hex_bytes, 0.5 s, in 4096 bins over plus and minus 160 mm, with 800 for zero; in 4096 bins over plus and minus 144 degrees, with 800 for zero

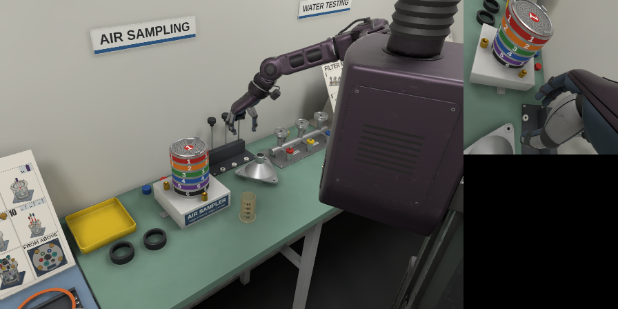R 44 513 939, 11 99 0, -99 11 -8, 46, tips 12 10 105, 20 69 105, 5 69 105, -9 34 55, -18 33 50. Base. Camera 1487, 1 54 84, 100 -1 0

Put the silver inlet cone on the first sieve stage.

6C45BCB8A7BC7FD8096C2800800800800800800800800800800800800800800800800800800
